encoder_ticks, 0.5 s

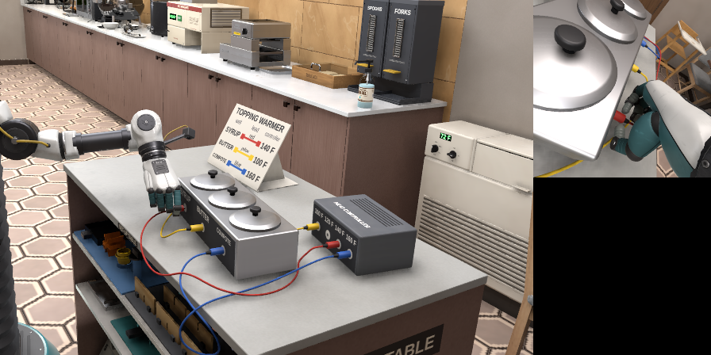R joints 34 12 62 -25 -84 81, 551 -443 27, 9 1 -100, 8 -100 0, 10, tips 18 29 107, 18 65 108, 6 44 74, -10 40 66, -21 39 59. Torso joints 387. Base. Camera 271 -1777 600, 34 88 -33, 94 -35 5
2433,2190,2758,1759,1088,2975,10,18,29,107,18,65,108,6,44,74,-10,40,66,-21,39,59,387,0,0,2048

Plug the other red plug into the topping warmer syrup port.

2428,2193,2768,1763,1066,2952,10,17,29,106,18,64,108,6,44,73,-10,40,66,-22,39,59,387,0,0,2048
